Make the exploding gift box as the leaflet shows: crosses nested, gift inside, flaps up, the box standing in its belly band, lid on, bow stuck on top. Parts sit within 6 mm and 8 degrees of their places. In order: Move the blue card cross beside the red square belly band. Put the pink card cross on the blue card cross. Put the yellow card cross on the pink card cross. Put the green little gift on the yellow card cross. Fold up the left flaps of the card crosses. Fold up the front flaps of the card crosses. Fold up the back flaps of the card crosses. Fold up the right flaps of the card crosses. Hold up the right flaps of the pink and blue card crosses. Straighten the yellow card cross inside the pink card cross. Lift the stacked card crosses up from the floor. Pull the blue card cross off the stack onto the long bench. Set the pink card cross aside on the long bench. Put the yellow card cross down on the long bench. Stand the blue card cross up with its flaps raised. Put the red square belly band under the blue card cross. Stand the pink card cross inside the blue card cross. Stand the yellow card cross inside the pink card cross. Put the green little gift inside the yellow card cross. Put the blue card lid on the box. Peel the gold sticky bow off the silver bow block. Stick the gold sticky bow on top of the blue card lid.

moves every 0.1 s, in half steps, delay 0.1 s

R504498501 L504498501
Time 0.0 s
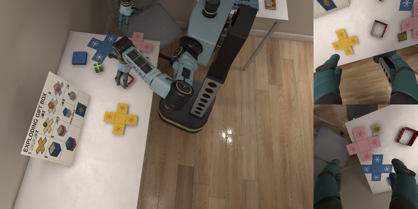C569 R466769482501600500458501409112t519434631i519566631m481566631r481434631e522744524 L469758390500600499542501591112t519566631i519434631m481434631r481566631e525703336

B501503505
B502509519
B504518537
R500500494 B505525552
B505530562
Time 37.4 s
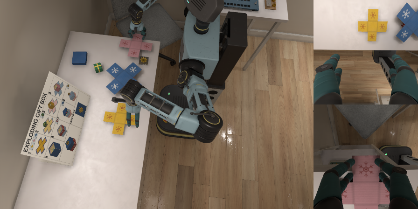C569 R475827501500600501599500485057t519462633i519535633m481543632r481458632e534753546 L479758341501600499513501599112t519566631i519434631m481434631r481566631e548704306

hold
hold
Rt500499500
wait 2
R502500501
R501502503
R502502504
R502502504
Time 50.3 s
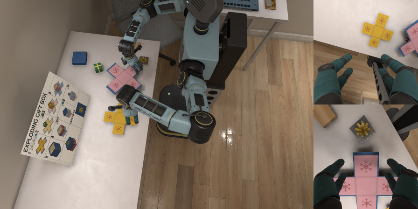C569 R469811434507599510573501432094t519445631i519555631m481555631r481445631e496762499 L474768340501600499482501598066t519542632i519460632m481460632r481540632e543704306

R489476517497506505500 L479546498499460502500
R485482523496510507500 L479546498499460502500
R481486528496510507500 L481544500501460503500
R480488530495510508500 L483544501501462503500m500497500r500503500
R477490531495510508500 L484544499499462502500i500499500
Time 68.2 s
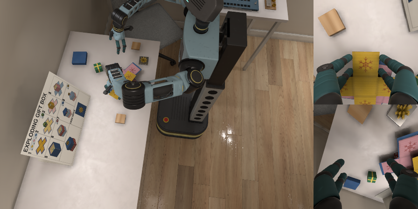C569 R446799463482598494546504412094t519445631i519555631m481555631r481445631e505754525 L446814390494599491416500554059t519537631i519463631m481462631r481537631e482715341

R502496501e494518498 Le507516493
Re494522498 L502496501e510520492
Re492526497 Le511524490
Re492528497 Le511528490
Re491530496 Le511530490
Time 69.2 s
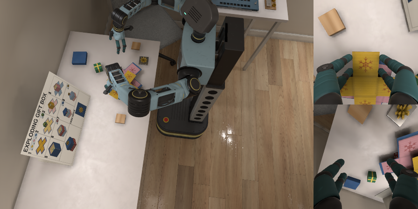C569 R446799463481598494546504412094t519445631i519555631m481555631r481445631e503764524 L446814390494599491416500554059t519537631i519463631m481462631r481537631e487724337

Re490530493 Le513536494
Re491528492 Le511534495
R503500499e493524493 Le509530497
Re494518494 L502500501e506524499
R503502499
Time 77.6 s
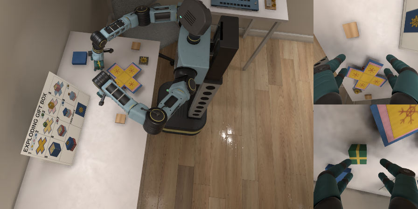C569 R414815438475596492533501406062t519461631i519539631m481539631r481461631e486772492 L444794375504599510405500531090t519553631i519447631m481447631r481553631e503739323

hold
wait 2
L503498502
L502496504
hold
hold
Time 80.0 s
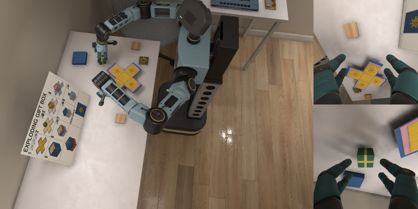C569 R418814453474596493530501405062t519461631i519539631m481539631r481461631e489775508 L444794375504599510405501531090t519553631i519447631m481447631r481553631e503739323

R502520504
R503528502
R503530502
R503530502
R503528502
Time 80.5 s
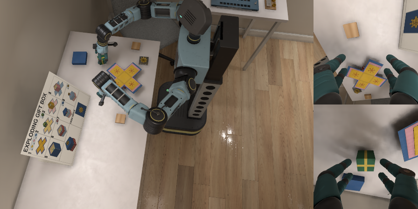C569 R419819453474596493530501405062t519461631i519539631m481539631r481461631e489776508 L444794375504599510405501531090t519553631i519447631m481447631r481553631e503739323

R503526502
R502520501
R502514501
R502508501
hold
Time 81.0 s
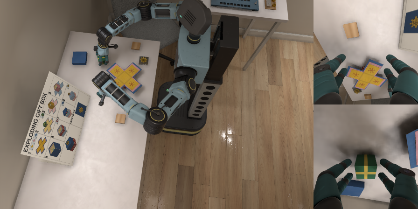C569 R419824453474596493530501405062t519461631i519539631m481539631r481461631e490778508 L444794375504599510405501531090t519553631i519447631m481447631r481553631e503739323

hold
hold
Rt500506500i500494500m500494500r500506500
Rt500512500i500488500m500488500r500512500
Rt500512500i500488500m500488500r500512500
Rt500511500i500488500m500489500r500512500
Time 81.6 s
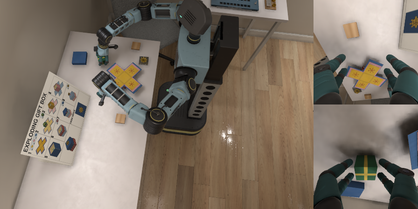C569 R419824453474596493530501405052t519466631i519535631m481534632r481465631e490779508 L444794375504599510405501531090t519553631i519447631m481447631r481553631e503739323

Rt500503499i500495499m500494498r500505499
Rt500506498i500491498m500490497r500509498
Rt500508498i500486497m500486496r500513497
Rt500509498i500487497
Rt500508498
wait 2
R503486502
R503472502
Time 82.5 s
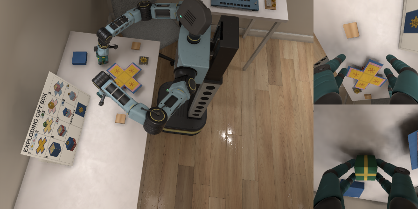C569 R419824453474596493530501405039t519473631i519528631m481527631r481472631e490779508 L444794375504599510405501531090t519553631i519447631m481447631r481553631e503739323

R505452503
R506438502
R509432497
R515436491498496499500
R529454478500488500500
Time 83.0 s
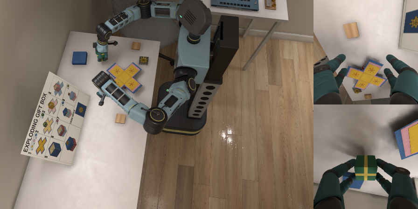C569 R419814453474596493530501405039t519473631i519528631m481527631r481472631e489775509 L444794375504599510405501531090t519553631i519447631m481447631r481553631e503739323

R542474465500482500500
R554490454500478500500
R559498450500476500500
R560500449500474500500
R560498449499474497500
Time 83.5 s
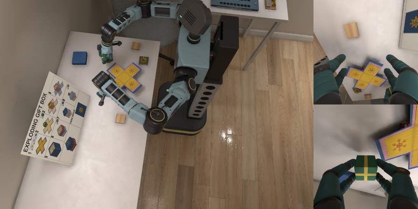C569 R428810445475596489542501409039t519473631i519528631m481527631r481472631e489774509 L444794375504599510405501531090t519553631i519447631m481447631r481553631e503739323

R558498447499474497500e498500489
R558498447498476499500
R558498447500476500500
R560496449500476500500
R560496449500474500500
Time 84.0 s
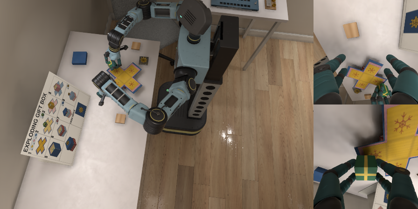C569 R440810434478596485558501418039t519473631i519528631m481527631r481472631e489775507 L444794375504599510405501531090t519553631i519447631m481447631r481553631e503739323

R562496450498474499500
R561496451498474499500
R558500452498476499500
R550510461500482500500
R540520469500488500500
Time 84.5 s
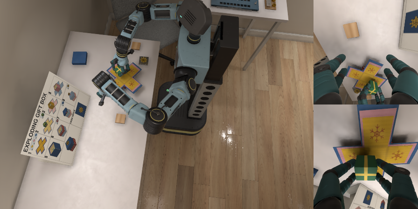C569 R452809423481596481571501430039t519473631i519528631m481527631r481472631e488776503 L444794375504599510405501531090t519553631i519447631m481447631r481553631e503739323

R528522480
R518520488
R511514495
hold
hold
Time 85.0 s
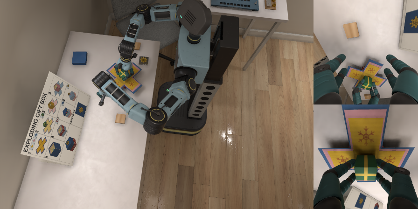C569 R456813419482596481574501433039t519473631i519528631m481527631r481472631e488778501 L443794375504599510405501531090t519553631i519447631m481447631r481553631e503739323

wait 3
R502500501
R502502501
hold
R502502501
R503502502
R503504502
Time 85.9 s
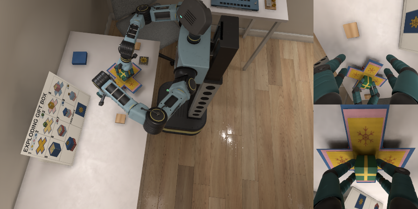C569 R456814419482596481574501433039t519473631i519528631m481527631r481472631e488778501 L444794375504599510405501531090t519553631i519447631m481447631r481553631e503739323

R503504502
hold
R503502499
R503504499
hold
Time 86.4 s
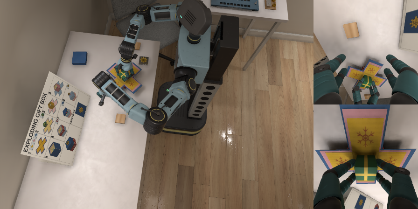C569 R456815419482596481574501433039t519473631i519528631m481527631r481472631e488779501 L444794375504599510405501531090t519553631i519447631m481447631r481553631e503739323

R502498501
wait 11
R503500502
hold
R502502501
R502504501
hold
R502502501
hold
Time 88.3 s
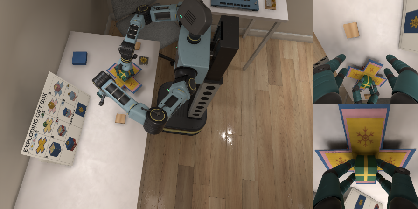C569 R456815419482596481574501433039t519473631i519528631m481527631r481472631e488779501 L444794375504599510405501531090t519553631i519447631m481447631r481553631e503739323

hold
hold
hold
hold
hold
R502504501
hold
R502506501
hold
Rt500507499m500488498r500513497
R500506500
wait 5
Lt500497501i500501501m500501501r500499500
Lt500483506i500506504m500506504r500494504
Lt500459507i500524509m500520508r500476508
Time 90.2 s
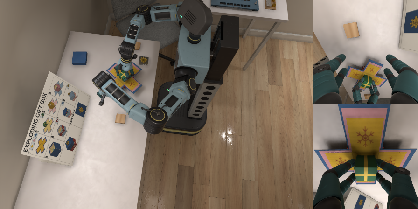C569 R456815419481596480574501433039t519473631i519528631m481527631r481472631e488779501 L444794375504599510405501531088t519551631i519448631m481448631r481552631e503739323

Lt500440499i500534508m500535508r500465508
Lt500431483i500535505m500538504r500462504
Lt500448478m500523502r500479501
Lt500470482i500515499r500491500
Lt500487492i500509499r500498500
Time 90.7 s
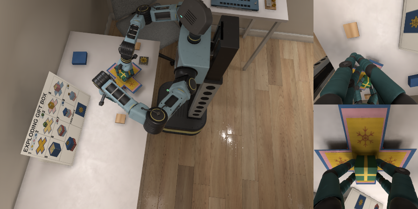C569 R456815419481596480574501433039t519473631i519528631m481527631r481472631e488779501 L444794375504599510405500531000t519481629i519471641m481485640r481515640e503739323

Lt497493495i500521495m500508495r500498497
Lt491503500i500519485m500503487r500497487
Lt485514503i500518472m500503473r500496473
Lt487513502i500515467m500497472r500500472
Lt492512502m500496479r500503479
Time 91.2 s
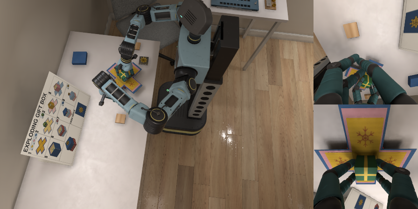C569 R456815419481596480574501433039t519473631i519528631m481527631r481472631e488779501 L444794375504599510405501531000t507490632i519482627m481492624r481509624e503739323

Lt496507500i500503485
Lt498505500i500499494m500497496r500504496
Lm500498497r500502497
Lt501504502i500501501m500501501r500499501
Lt501504502i500501501m500501501r500499501
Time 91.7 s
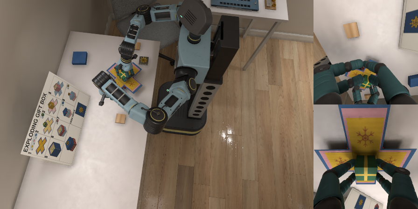C569 R456815419481596480574501433039t519473631i519528631m481527631r481472631e488779501 L444794375504599510405501531000t502500632i519488606m481487608r481513608e503739323

Lt501504502i500502499m500502499r500498499
Lt501504502i500502499m500502499r500498499
Lt501504502
Lt501505502i500502499m500502499r500498499
Lt501505502r500498499
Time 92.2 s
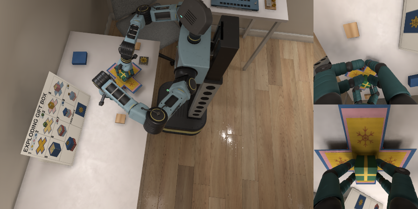C569 R456815419481596480574501433039t519473631i519528631m481527631r481472631e488779501 L444794375504599510405501531000t503506636i519490606m481490608r481511608e503739323

Lt501505502i500502499m500502499
Lt502505501m500502499r500498499
Lt502504501m500502499r500498499
Ri500487496r500513496 Lt502504501i500501499m500502499r500498499
Lt502505501i500501499m500502499r500498499
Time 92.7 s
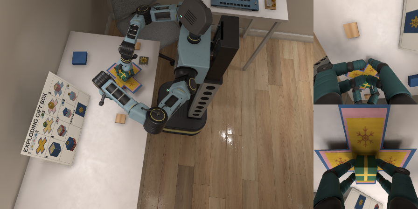C569 R456815419481596480574501433039t519473631i519528631m481527631r481472631e488779501 L444794375504599510405501531005t505513638i519492605m481492607r481508607e503739323

Lt502505501i500501499m500502499r500498499
R502506501 Lt502505501i500501500
Lt502505501i500501500m500502499r500498499
L499504504504500498500t502505501i500501500
L497510508509502497500t502505501i500501500
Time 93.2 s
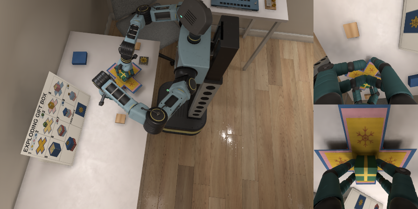C569 R456815419481596480574501433039t519473631i519528630m481527631r481472630e488779501 L444794375504599510405501531012t508521639i519493604m481494606r481507606e503739323

L492520512519504493500t502505501i500501500
L490528515525504490500t502505500m500502499
L486534517531504489500t502503500i500501499
L486536517532506488500t502503500i500501499e485514505
R502504501 L485536519534506489500t502505500i500501499
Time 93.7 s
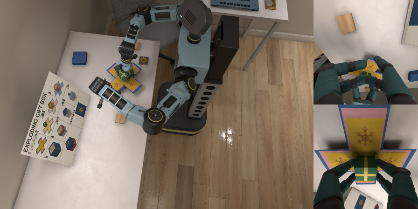C569 R456815419481596480574501433039t519473631i519528630m481527631r481472630e488779501 L442799378510596524406502533017t511528640i519494604m481494606r481507606e501741323

L485536519534506489500t502505500i500501500e480506513
L485536519534506489500t502505500i500501500
L485538519534504489500t502505500i500501500e472508520
L485538519532504488500t502505500i500501500
L484538521532504488500t502505500e466512526
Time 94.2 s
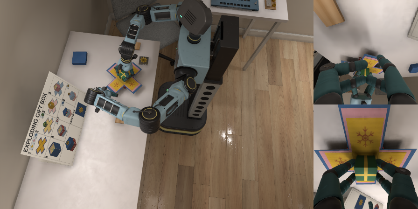C569 R456815419481596481574501433039t519473631i519528630m481527631r481472630e488779501 L439807382520587546408502538023t514535640i519496604m481494606r481507606e497744325

L486538522534506489500t502505500i500501499e462518528
L486538522534506489500i500501499
L493542522528504490500t502501500e465524532
L500546522522502493500t502501500i500501500
L507548522i500501500e477512523
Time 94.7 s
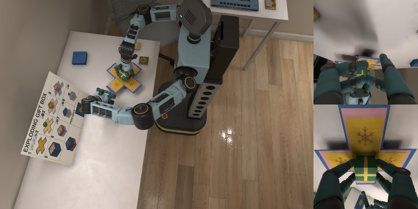C569 R456815419481596481574501433039t519473631i519528630m481527631r481472630e488779501 L436815386530572562409501542028t517540640i519497603m481494606r481507606e490748331

L510546521506500499500i500501500
L511538517t500501500e485498519
L508530513i500501499
L507518507t500501500
L504508505t500501500i500501499
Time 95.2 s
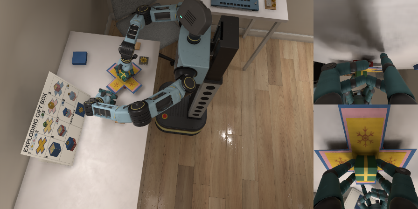C569 R456815419481596480574501433039t519473631i519528630m481527631r481472630e488779501 L437823390531569565410500543028t518542640i519498602m481494606r481507606e486749335

Lt500501500i500501500
Lt500501500i500501500
Lt500501500i500501500
Lt500501500
L503498502t500501500i500501499
L508498503t500501500
L514498504t500501500
L519498508t500501500i500501500
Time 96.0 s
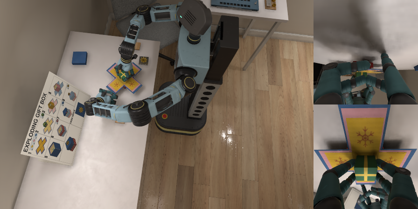C569 R456815419481596480574501433039t519473631i519528630m481527631r481472630e488779501 L438824390531570565409500542028t518544640i519500602m481494606r481507606e486749335

L523498508t500501500
L527498510t500501500i500501500
R502502501 L529498510t500501500
L528496509t500501500i500501499
L528496509t500501500
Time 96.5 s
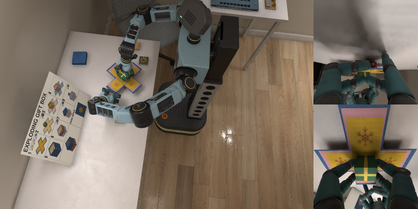C569 R456815419481596480574501433039t519473631i519528630m481527631r481472630e488779501 L442824392531570565409500542028t518545640i519501601m481494606r481507606e489747332

L528494509t500501500i500501499
L526492508t500501500
L522486507t500501500i500501500
L513478506t500501500
L507474504t500501500i500501500
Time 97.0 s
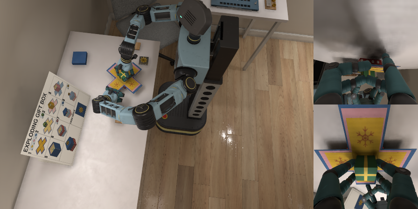C569 R456815419482596481574501433039t519473631i519528630m481527631r481472630e488779501 L447823393530570565409500542028t518546639i519502600m481494606r481507606e492746330

L505470503t500501500
L503470502t501501500i500501499
L502468501t501501500i500501499
L503470502t501501500i500501499
L503470502t500501500
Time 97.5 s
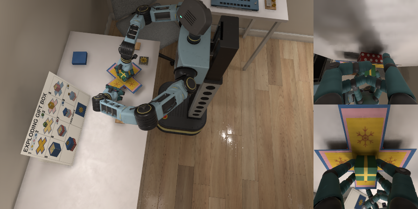C569 R456815419482596481574501433039t519473631i519528630m481527631r481472630e488779501 L448817394531570565409500542028t519547639i519503600m481494606r481507606e494743329

L506470506t499501500i500501500
R502500501 L507470507t498501500
L508472510t498501500i500501500
L509474508t499501500i500501499
L509476508t500501500i500501499
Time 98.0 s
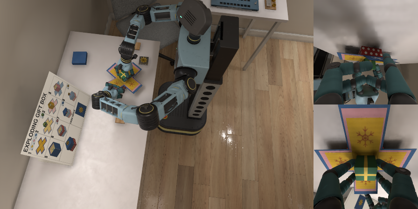C569 R456815419482596481574501433039t519473631i519528630m481527631r481472630e488779501 L449811394531570565409500542028t518548639i519504600m481494606r481507606e495741328

L509480508t501501500i500501499
L507486507t502501500
L507490504t502501500i500501499
Lt501501500
Lt500501500
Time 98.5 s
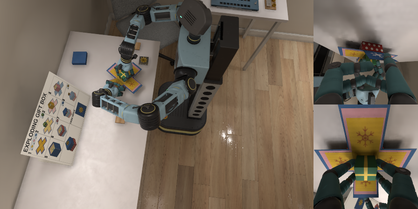C569 R456815419482596481574501433039t519473631i519528630m481527631r481472630e488779501 L450808396531570565409500542028t519550639i519505599m481494606r481507606e497739328

Lt498501500i500501500
Lt498501500
Lt498501500i500501500
Lt499501500i500501499
Lt499501500i500501499
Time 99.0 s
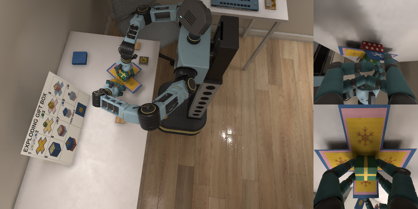C569 R456815418482596481574501433039t519473631i519528630m481527631r481472630e488779501 L450807396531570565409500542028t518551638i519506598m481494606r481507606e497739327

L505496503t500501500i500501499
L507494504t501501500i500501499
L512492508t502501500i500501499
L517488511t502501500
L520486513t501501500i500501499
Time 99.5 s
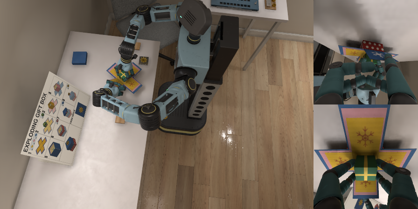C569 R456815418482596481574501433039t519473631i519528630m481527631r481472630e488779501 L451807396531570565409500542028t519552638i519507597m481494606r481507606e497739327

L519484515t500501500
L517482514t499501500
L516482515t498501500i500501500
L518484517t498501500
L517486518t498501500i500501499
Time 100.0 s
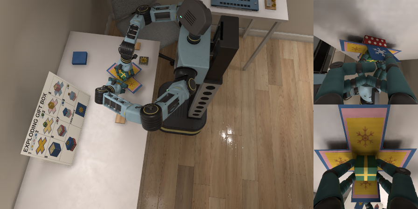C569 R456815419482596481574501433039t519473631i519528630m481527631r481472630e488779501 L454804399531570565409500542029t519553638i519508596m481494606r481507606e499737326

L518488519t499501500i500501499
L518488519t500501500i500501499
L517490518t501501500
L515492517t502501500i500501499
L513494513t502501500
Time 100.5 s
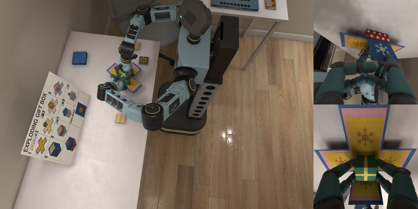C569 R456815419482596481574501433039t519473631i519528630m481527631r481472630e488779501 L457801402531570565409500542029t518554637i519509596m481494606r481507606e501736326

L512494510t501501500i500501499
L507496507t500501500
Lt498501500i500501499
Lt498501500
Lt498501500
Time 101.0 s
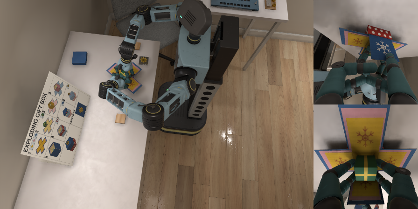C569 R456815418482596481574501433039t519473631i519528630m481527631r481472630e488779501 L459801404531570565409500542029t519556637i519510595m481494606r481507606e501735326

Lt499501500i500501499
Lt499501500
L502500501t500501500
L499502497t501501500i500501499
L497504493t502501500
L494508491t501501500
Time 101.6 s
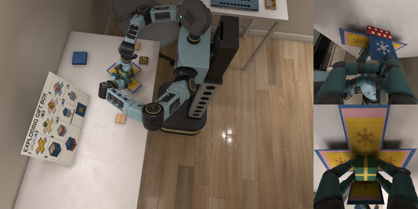C569 R456815419482596481574501433039t519473631i519528630m481527631r481472630e488779501 L459801404531570565409500542029t518557636i519512594m481494606r481507606e501735326

L492508487t500501500i500501499
L492510487t500501500
L493508488t500501500
Ri500488498m500487497 L494506491t500501499i500501499
L496504495
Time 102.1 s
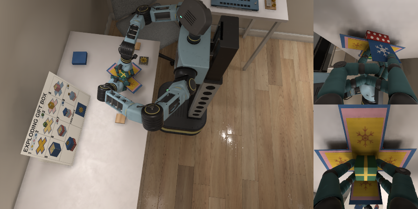C569 R456815418482596481574501433039t519473631i519528630m481527631r481472630e488779501 L457803401531569565409500542030t519559636i519513593m481494606r481507606e500737326

Lt500501499
Lt500504498i500501499
Lt500505498
hold
Lt500505498i500501499
